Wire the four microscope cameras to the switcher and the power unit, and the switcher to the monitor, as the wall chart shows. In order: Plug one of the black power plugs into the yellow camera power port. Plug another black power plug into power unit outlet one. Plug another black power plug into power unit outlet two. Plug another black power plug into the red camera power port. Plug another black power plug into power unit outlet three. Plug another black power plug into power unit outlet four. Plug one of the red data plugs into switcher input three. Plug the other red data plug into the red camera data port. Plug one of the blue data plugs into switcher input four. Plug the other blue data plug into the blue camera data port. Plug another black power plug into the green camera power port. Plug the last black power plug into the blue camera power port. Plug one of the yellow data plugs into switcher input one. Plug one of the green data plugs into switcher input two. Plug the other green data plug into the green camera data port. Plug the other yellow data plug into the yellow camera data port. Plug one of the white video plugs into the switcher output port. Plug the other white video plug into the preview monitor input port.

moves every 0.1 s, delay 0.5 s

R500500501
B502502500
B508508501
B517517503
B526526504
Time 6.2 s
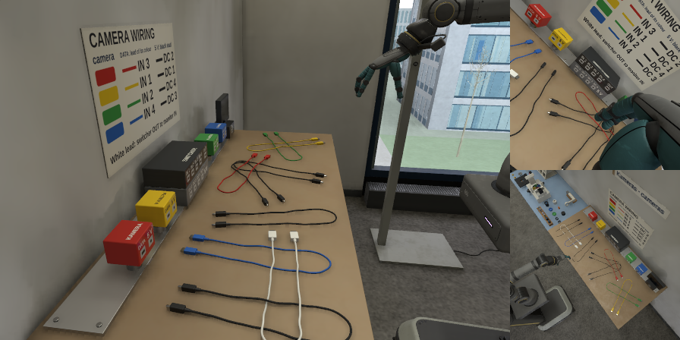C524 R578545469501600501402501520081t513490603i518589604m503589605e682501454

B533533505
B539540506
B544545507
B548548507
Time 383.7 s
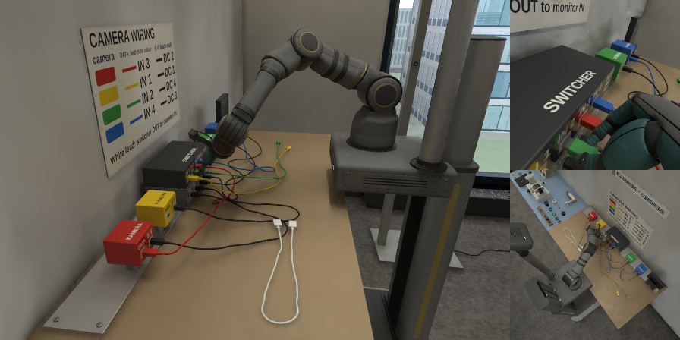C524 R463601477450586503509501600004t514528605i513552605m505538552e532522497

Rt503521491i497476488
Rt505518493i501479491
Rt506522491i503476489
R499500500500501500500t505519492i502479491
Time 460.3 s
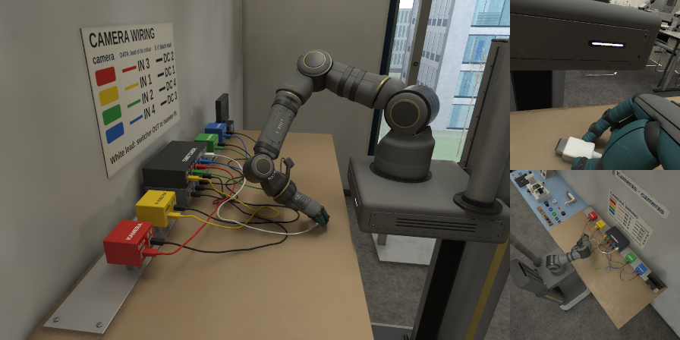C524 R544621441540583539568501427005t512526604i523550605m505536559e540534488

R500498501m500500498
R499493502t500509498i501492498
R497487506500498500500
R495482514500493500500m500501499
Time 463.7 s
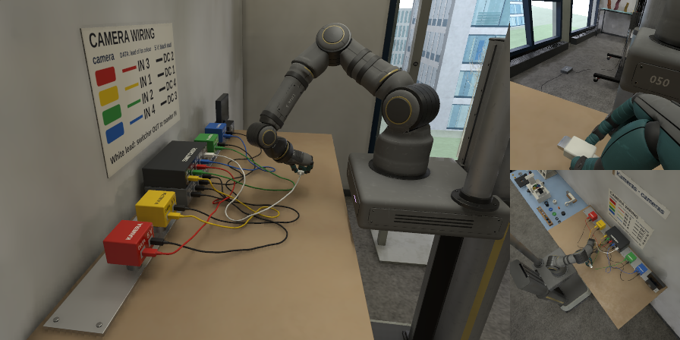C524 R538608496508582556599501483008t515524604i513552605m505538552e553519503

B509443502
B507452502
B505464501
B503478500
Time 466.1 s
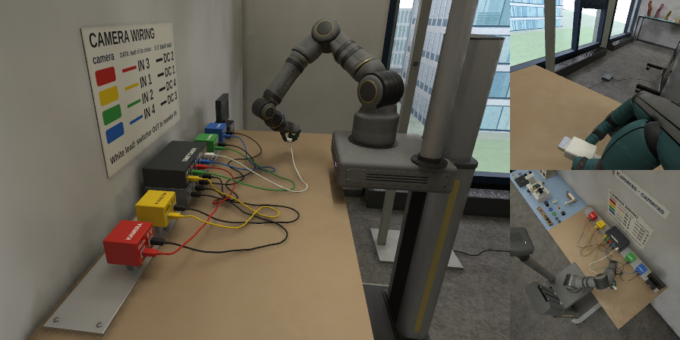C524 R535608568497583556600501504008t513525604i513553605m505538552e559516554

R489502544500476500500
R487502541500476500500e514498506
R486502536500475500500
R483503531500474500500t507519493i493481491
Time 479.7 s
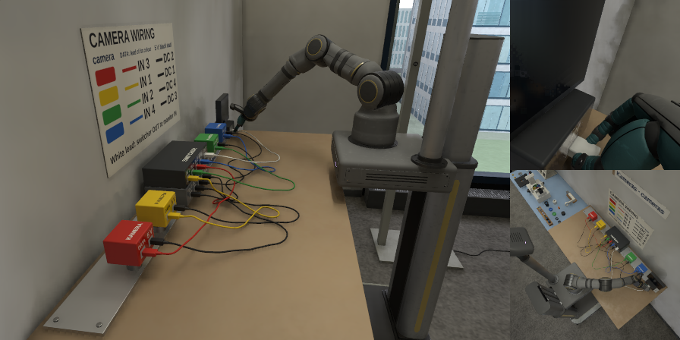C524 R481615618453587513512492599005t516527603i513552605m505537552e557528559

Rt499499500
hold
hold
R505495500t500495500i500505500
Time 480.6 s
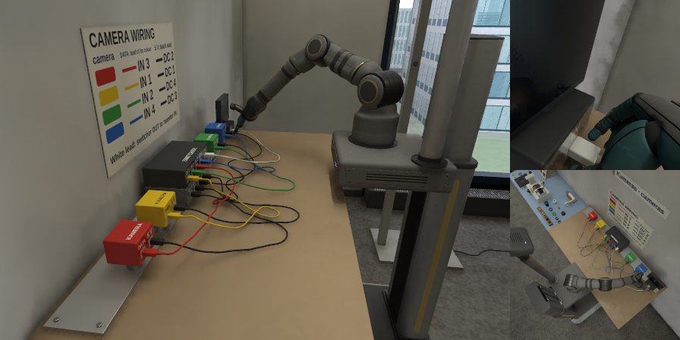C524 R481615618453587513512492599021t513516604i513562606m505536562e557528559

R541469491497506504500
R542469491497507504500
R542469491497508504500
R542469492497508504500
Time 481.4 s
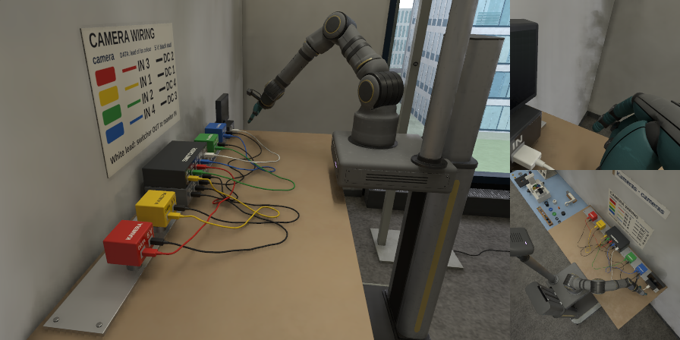C524 R499600615449585514519496598040t513503604i513575606m505536562e569511556

R511492497
hold
R502498499500501500500
hold
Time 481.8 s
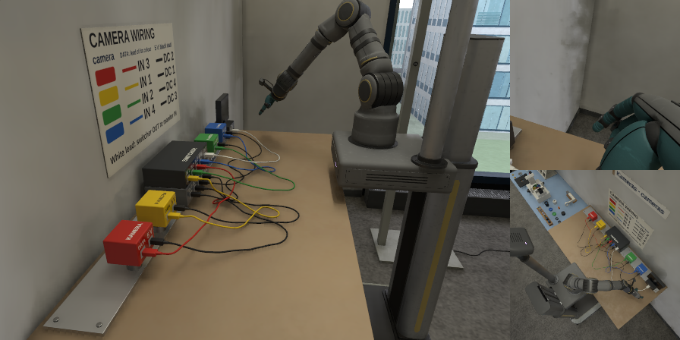C524 R512590613446583515527500596040t513503604i513575606m505536562e578499547

hold
hold
hold
hold
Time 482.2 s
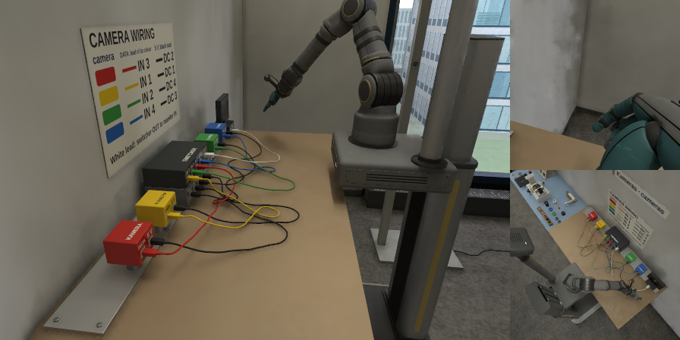C524 R515588612446583515529501596040t513503604i513575606m505536562e580497545

hold
hold
hold
hold
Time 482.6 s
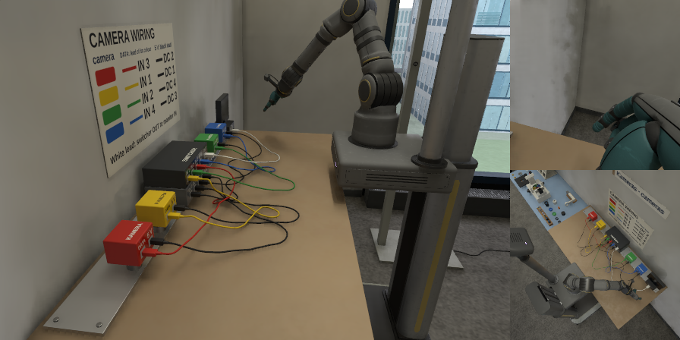C524 R515588612446583515529501596040t513503604i513575606m505536562e580497545

hold
hold
hold
hold
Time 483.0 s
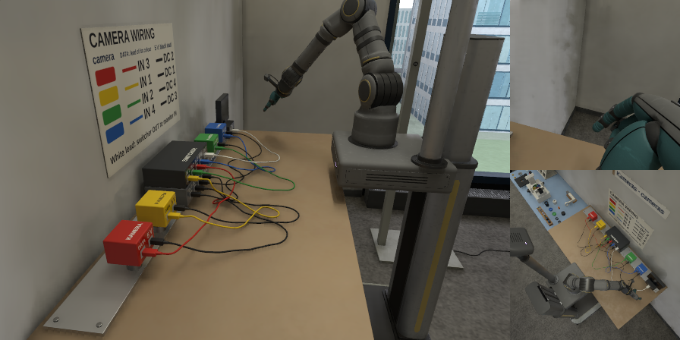C524 R515588612446583516529501596040t513503604i513575606m505536562e580497545

done
